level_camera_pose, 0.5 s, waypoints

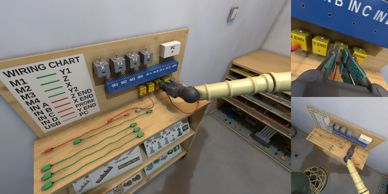R 112 487 701, -52 31 80, 84 -1 55, 11. Camera 1387, 0 64 77, 100 -1 0
R528622425448531580584499555011

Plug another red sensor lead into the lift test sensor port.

R529622425448530580584499555032
